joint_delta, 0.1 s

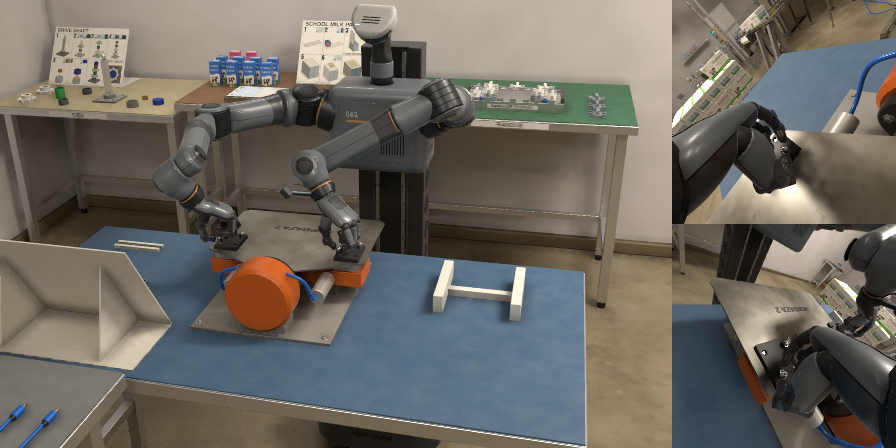R joints 72 63 -63 70 126 -100 -97, 576 -294 127, -2 -1 -100, -54 84 0, 9, tips 18 28 108, 25 63 109, 6 44 75, -13 40 67. L joints 111 29 -105 96 92 -93 151, 568 15 127, 1 0 -100, -39 -92 0, 9, tips 18 -28 108, 25 -64 109, 6 -43 75, -13 -41 66. Torso joints 587. Base. Camera 2228 515 990, -87 -27 -41, -28 96 -3

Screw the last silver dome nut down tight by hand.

R495501500504498505499499t500500500i500500500m500500500r500500500 L497499498501497503503499t500500500i500500500m500500500r500500500
